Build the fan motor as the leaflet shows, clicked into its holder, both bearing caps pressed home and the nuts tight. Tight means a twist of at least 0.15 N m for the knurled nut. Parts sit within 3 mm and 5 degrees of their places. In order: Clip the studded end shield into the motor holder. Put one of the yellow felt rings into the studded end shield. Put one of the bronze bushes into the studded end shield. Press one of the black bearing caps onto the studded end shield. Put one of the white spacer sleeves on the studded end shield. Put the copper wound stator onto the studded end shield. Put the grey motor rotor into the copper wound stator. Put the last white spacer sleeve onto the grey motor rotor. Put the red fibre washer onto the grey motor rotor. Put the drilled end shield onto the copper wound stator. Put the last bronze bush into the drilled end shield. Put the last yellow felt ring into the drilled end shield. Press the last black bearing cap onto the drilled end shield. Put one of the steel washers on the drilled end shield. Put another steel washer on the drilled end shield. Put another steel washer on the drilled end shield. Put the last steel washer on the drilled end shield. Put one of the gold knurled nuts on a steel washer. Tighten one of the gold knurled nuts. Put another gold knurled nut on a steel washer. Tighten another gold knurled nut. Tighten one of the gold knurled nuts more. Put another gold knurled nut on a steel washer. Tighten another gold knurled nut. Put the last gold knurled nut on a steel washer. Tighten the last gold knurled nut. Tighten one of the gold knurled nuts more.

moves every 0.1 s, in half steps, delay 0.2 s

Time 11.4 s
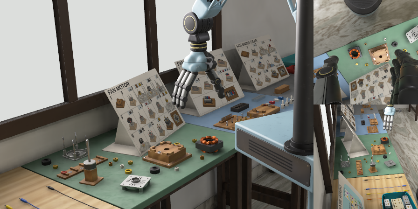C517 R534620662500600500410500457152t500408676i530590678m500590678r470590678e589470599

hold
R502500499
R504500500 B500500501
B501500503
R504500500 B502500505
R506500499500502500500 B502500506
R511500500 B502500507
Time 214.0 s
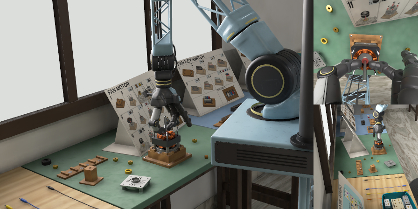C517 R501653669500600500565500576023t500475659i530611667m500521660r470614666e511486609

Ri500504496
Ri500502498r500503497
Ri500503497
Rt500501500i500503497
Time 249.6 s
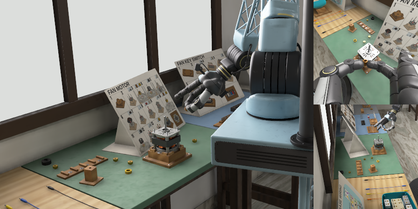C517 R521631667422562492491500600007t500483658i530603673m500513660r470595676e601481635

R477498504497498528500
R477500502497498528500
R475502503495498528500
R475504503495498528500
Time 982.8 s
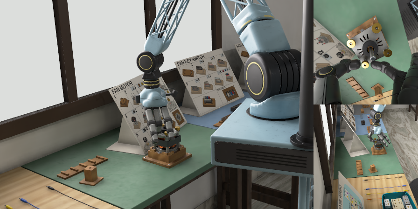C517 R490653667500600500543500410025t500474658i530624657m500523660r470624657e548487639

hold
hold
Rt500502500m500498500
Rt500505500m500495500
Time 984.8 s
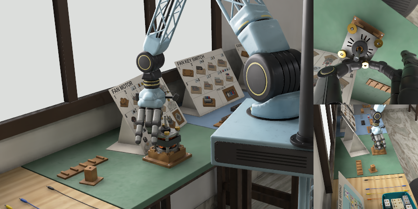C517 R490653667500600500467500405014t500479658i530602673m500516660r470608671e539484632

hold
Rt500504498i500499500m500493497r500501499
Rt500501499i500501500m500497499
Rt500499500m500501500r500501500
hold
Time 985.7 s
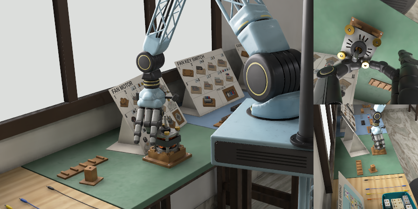C517 R490653667500600500467500406018t500477658i530599675m500518660r470606671e539484632

Rt500496500i500503498r500502499
Rt500499500i500511493r500510493
R500498500500494500500t500501500i500513492r500508495e496498495
R500498500500466500500i500515490r500511491
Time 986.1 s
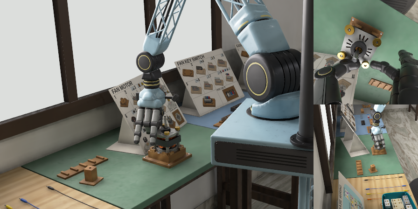C517 R490653667500600500467500406025t500474657i530602673m500522661r470609670e539484632

R500500500500436500500i500514490r500511491
R503502501500422500500i500512491r500510492
R501500502500420500500
R499498498500420500500i500504497r500502498
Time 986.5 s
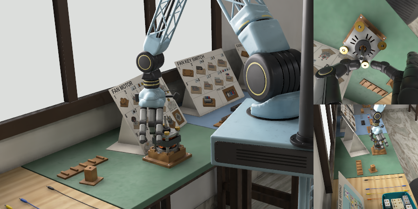C517 R490653667500600500514500401024t500475657i530622660m500522661r470623658e542485635

R500500500500428500500i500503497
R500502500500456500500
R500500500500484500500r500503497
hold
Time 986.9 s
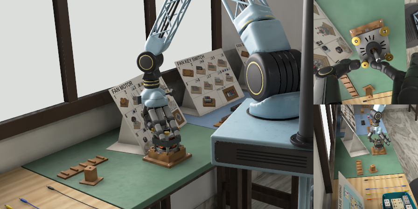C517 R490653667500600500553500415024t500475657i530624657m500522661r470622659e548487640

hold
Rt500502500m500498499r500503498
Rt500505500m500494499
Rm500495500
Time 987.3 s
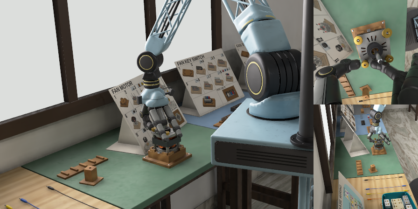C517 R490653667500600500554500416024t500475657i530625657m500522660r470623659e548487640

Rt500504500m500495500
Rt500499500m500499500
Rt500501499i500497502m500496498r500498502
Rt500504498i500493506m500493496r500493506
Rt500505497i500493506m500491495r500493506
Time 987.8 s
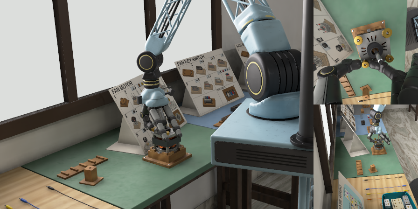C517 R490653667500600500554500416017t500477658i530624657m500518660r470624657e548487640

R500500500500506500500i500492506r500492506
R500500500500534500500t500506497i500492506m500491496r500492506
R500500500500564500500t500506498i500492505r500492506
R499498498500578500500i500492505r500492505
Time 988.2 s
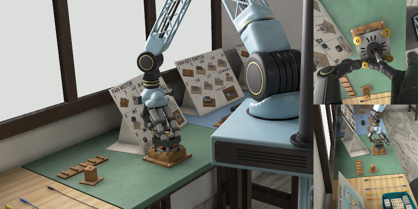C517 R490653667500600500545500411015t500478657i530614665m500517659r470615665e547487639

R500500500500580500500i500492505r500492505
R500500500500580500500i500492505r500492505
R500498500500574500500i500492505r500492505
R502500499500546500500i500491504r500493504
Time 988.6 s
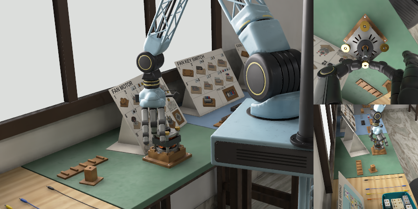C517 R490653667500600500487500401015t500479657i530604671m500517659r470605671e541485634

R502500499
Ri500495502
hold
Rt500504498i500499501m500493497r500499500
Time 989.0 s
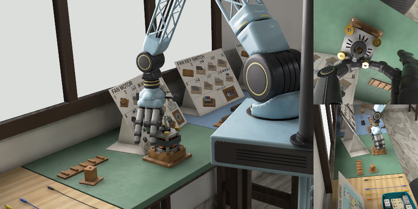C517 R490653667500600500467500406015t500479657i530595676m500517660r470598675e538484632

Rt500501499i500501500m500497499
Rt500499500i500501499m500501500r500501500
hold
Rt500499500m500501500
Rt500499500
Rt500497500i500502499m500503500r500501499
Rt500496500m500504500
hold
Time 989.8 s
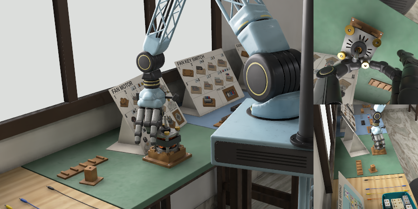C517 R490653667500600500467500406020t500476658i530596675m500519660r470599675e539484632

Rt500499500i500512494r500513492
R500500500500496500500i500521488r500516490
R500500500500468500500i500519488r500516489
R500500500500436500500i500513491r500513490
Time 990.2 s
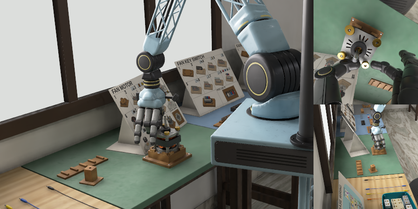C517 R490653667500600500471500404025t500474657i530612667m500523660r470612667e539484632

R501500502500422500500i500509493r500509492
R501500502500420500500r500506495
R500500500500420500500i500504497e527508521
R500500500500426500500r500502499
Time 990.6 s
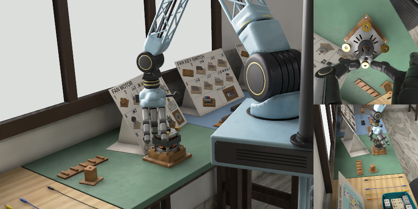C517 R490653667500600500521500402025t500474657i530623659m500523660r470623658e545486637

R499500498500454500500
hold
hold
hold
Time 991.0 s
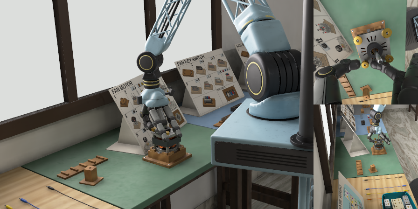C517 R490653667500600500554500416025t500474657i530625657m500523660r470625657e548487640

Rt500504500m500496500
Rt500505500m500495500
Rm500495500
Rt500500501m500495500
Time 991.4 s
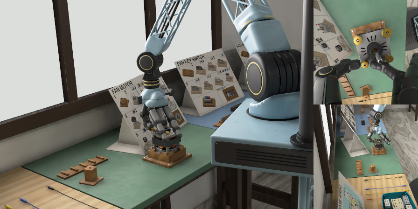C517 R490653667500600500554500416020t500477657i530625657m500520660r470625657e548487640

Rt500498500m500495500
Rt500500499m500498499
Rt500504498i500497503m500496497r500497502
Rt500506497i500493506m500492495r500493506
R500500500500518500500i500491507r500493506
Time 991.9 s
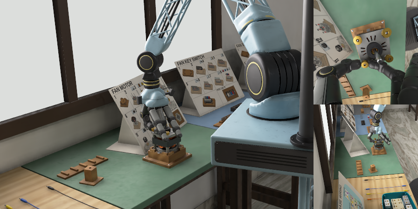C517 R490653667500600500553500415016t500477657i530624657m500516660r470623658e548487640

R500498500500550500500t500506498i500492506m500491496r500492506
R500498500500572500500i500492506r500492506
R500500500500580500500i500492505r500492506
R500500500500580500500i500492505r500492505
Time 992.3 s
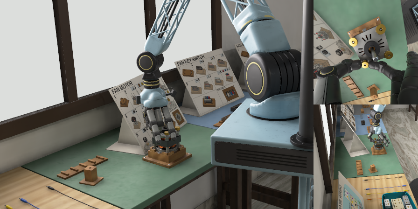C517 R490653667500600500524500403014t500479657i530614666m500516660r470614666e545486637

R500498500500580500500i500492505r500493504
R500498500500562500500i500492505
R502500499500528500500i500492505r500494503
Rr500493503
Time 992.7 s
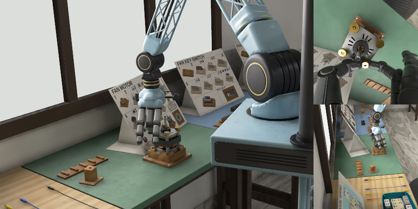C517 R490653667500600500469500405014t500479657i530604672m500516660r470605671e539485632

hold
Ri500499500r500494503
Rt500503499m500495498r500499501
Rt500501500i500501499m500499500r500503499
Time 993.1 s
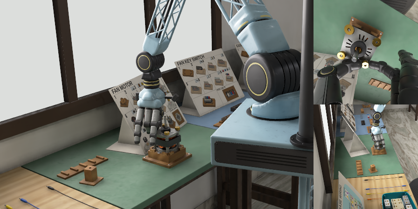C517 R490653667500600500467500406014t500479657i530598675m500516660r470598675e538484632

Rt500499500m500501500
Ri500501500
R500500500t500499500m500501500
Rt500498500
Rt500495500m500504500
Rm500504499
Rt500498500i500503498r500503498
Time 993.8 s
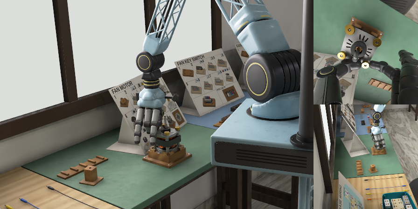C517 R490653667500600500467500406019t500477658i530599675m500519661r470600674e538484632

Ri500514492m500502500r500514492
R500500500500482500500t500501500i500515490r500516490
R500500500500450500500i500512491r500514490
R500500500500428500500i500507495r500510492
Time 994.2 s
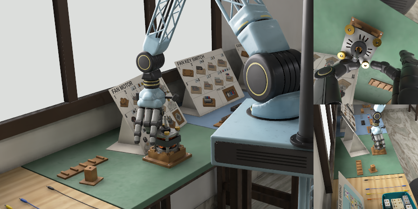C517 R490653667500600500468500405025t500474657i530609670m500522660r470610669e539485632

R501500502500420500500r500511491
R500498500500420500500i500507494
R500500500500420500500i500505496r500504496
R502500499500440500500i500505496
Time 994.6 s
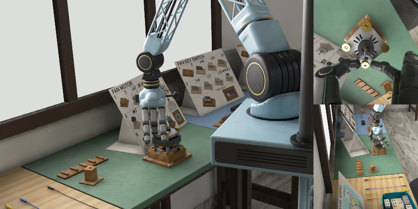C517 R490653667500600500521500402025t500474658i530615665m500523660r470622659e546486638

R500500500501472502500
R500500500i500505496
Ri500505495
Ri500505496
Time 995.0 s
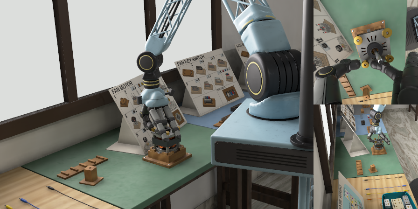C517 R490653667500600500554500416025t500474658i530620661m500523660r470624657e549488640

Rt500503500m500496500
Rt500505500m500495500
Rm500495500
Rt500500501m500495500
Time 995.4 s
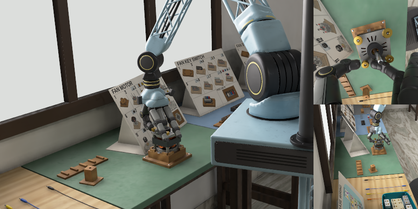C517 R490653667499600500554500416022t500476658i530624658m500521660r470624657e549488640

Rt500499500m500499500
Rt500501499i500498502m500496498r500498502
Rt500504497i500494505m500493495r500493506
Rt500506497i500493506m500491495r500493506
R500498500500518500500i500492506r500492506
